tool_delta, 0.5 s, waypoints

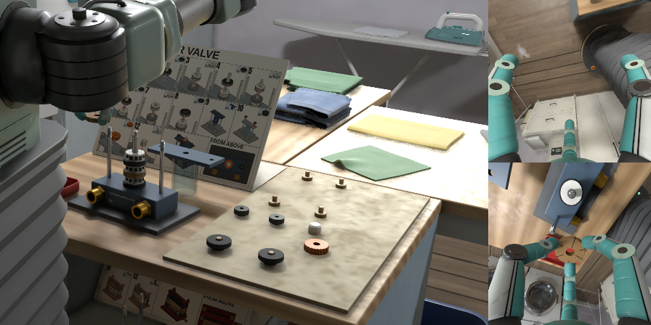R -251 379 1326, 0 100 0, -52 0 -86, 37, tips 0 -26 147, 25 13 146, -22 13 146. L -613 253 1231, 0 100 0, 99 0 -15, 142, tips 0 82 147, 71 -41 147, -71 -41 147. Base. Camera 1429, 2 33 95, 100 -7 0

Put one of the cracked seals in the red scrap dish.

R423547540500500500486t500512495i485492494m513492495 L500501500500500500500 B500501500
